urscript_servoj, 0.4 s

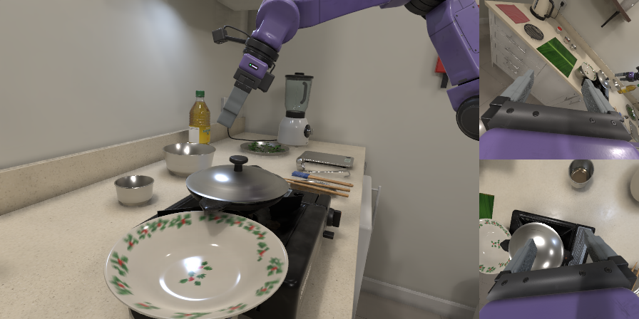R joints 163 23 -8 91 138 53 5, 576 -442 249, 40 -15 -91, -37 -93 -1, 94. L joints 136 111 84 116 94 82 -17, 434 423 362, 77 -50 -41, -32 -85 42, 94. Torso joints 780. Camera 763 110 319, -35 -90 -26, -93 35 5
servoj([2.8511, 0.3928, -0.1336, 1.5954, 2.4055, 0.9191, 0.0939]) # right
rq_move(1) # right
servoj([2.3790, 1.9356, 1.4660, 2.0228, 1.6473, 1.4270, -0.2962]) # left
rq_move(0) # left
set_torso([0.780])

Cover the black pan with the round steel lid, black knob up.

servoj([2.8505, 0.4109, -0.1506, 1.5677, 2.3933, 0.9397, 0.0777]) # right
servoj([2.3789, 1.9350, 1.4665, 2.0236, 1.6463, 1.4269, -0.2946]) # left
